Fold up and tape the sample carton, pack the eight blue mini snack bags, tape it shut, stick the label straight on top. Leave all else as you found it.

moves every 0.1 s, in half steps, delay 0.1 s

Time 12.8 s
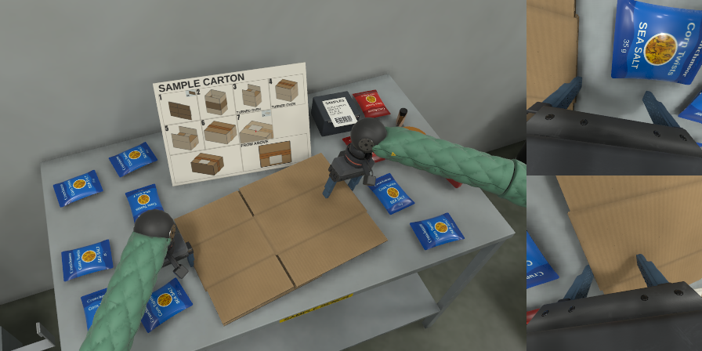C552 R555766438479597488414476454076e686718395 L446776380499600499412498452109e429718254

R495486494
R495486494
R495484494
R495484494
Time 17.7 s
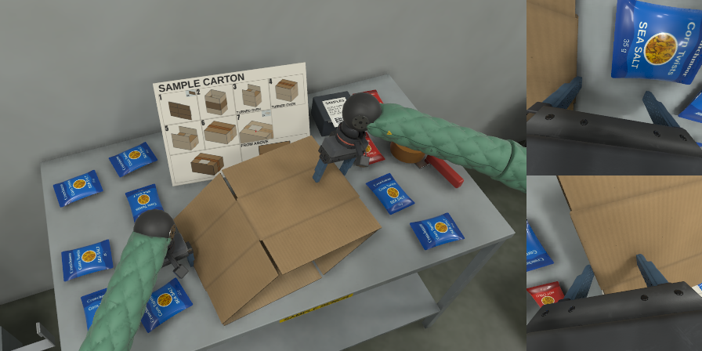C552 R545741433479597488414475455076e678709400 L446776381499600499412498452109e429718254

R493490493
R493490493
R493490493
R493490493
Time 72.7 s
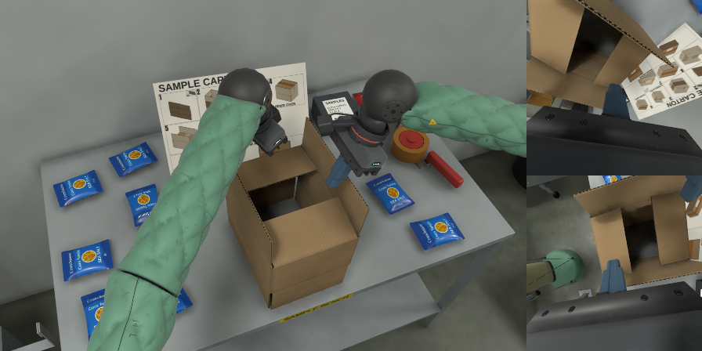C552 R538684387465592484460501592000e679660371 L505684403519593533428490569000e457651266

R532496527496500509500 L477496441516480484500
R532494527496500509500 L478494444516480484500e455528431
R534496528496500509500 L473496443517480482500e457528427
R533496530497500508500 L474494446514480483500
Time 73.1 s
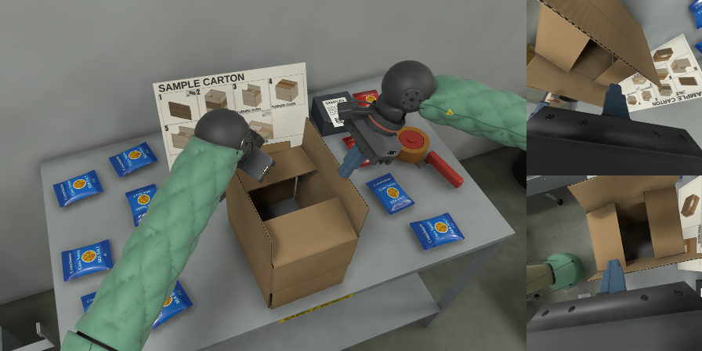C552 R544683393459589482460501592000e686664371 L500683392523586546418492556000e446656248

R533496533497500508500 L472496445514480483500
R532496531496500509500 L475494444516480484500
R531504529496500509500 L478500444516480484500
R530514527496500509500 L479512445516480484500
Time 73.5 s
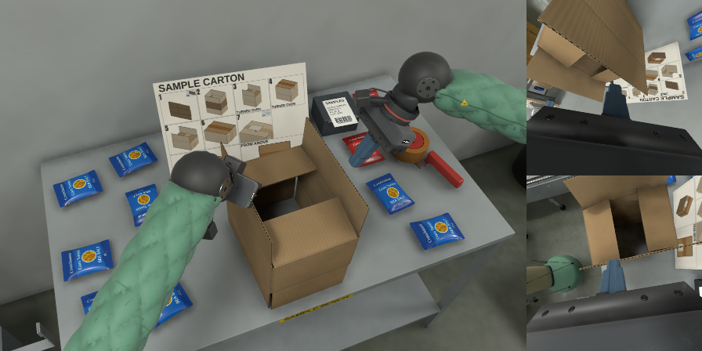C552 R550684400454586479460501592000e692668371 L494683381525577559410496543000e438661230

R523524523497500508500 L486524454515482486500
R509542511 L496542473510488490500e490530469
R496554499 L511550495e499524502
R489554495 L517552504e505520518
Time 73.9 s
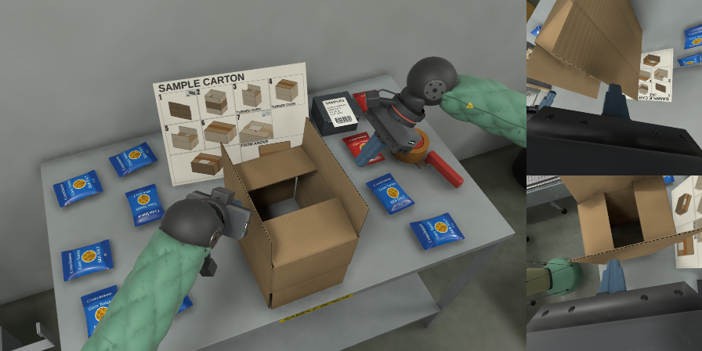C552 R552691402451585478460501592000e695673370 L492690375525571566406501534000e435666220

R492550494 L515548503e503522517
R493532493 L511534502
R496516492 L508518498
R502510494 L507508497
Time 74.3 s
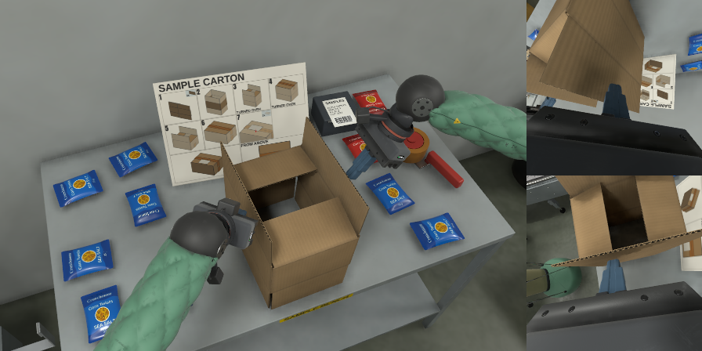C552 R549700402451585478460501592000e694677370 L494699376525571566406501535000e435669221

L504500498
R504498498
hold
hold
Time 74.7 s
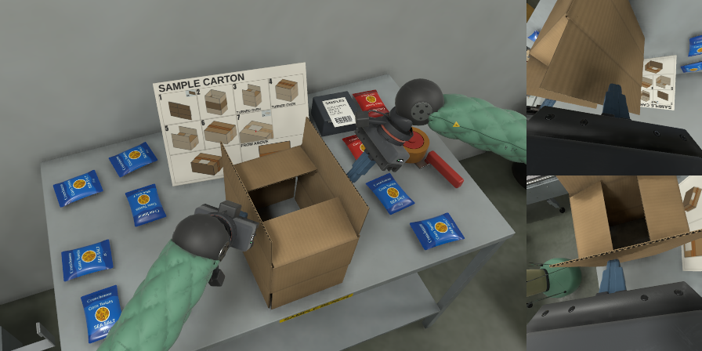C552 R550701401451585478460501592000e695677370 L495700376525571566406500534000e435669221

hold
R504496501
hold
hold
L503496499
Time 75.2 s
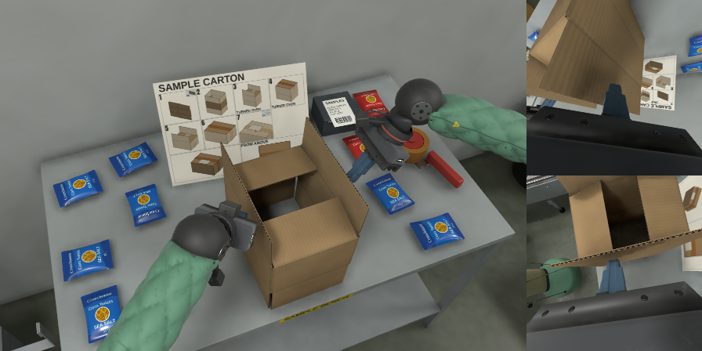C552 R550700402451585478460501592000e695677370 L494700376525571566406500534000e435669221

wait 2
R502496497 L506496499
R496496495 L511496502
R493496495 L514496505
R492496494 L514496505
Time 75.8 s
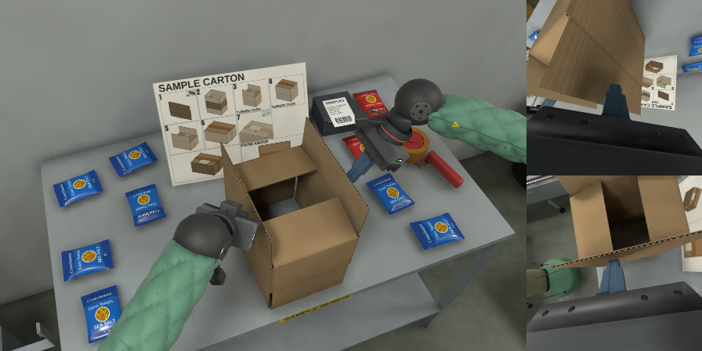C552 R549700401451585478460501592000e694677370 L496699377525571566406501534000e435669222

R492496494 L515496503
R490496493 L515496503
R492498494 L515494503
R492498494 L515494503
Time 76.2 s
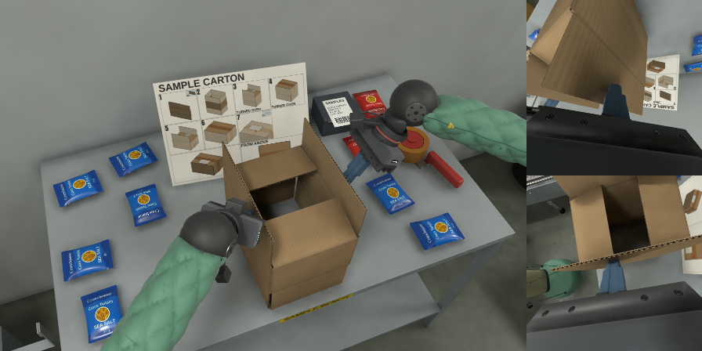C552 R546700400451585478460501592000e692677371 L498699377525571566406501534000e436669224

R492498494 L515494503
R492498494 L515494503
R492498494 L515496503
R490500493 L517496504
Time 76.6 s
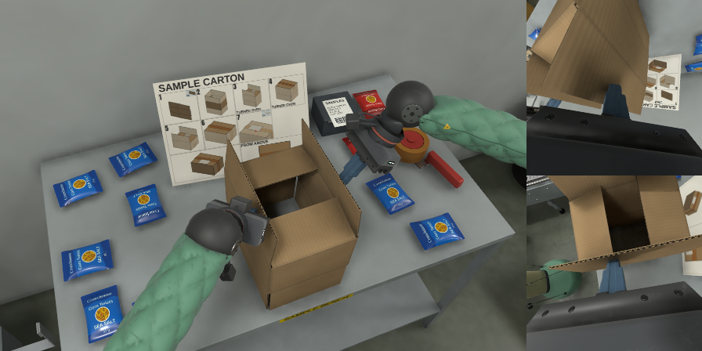C552 R545700400451585478460501592000e690677371 L500699378524571566406500534000e436669225

R490500493 L517496504
R490502490 L518496505
R504498498 L504496498500500500500
R505496496
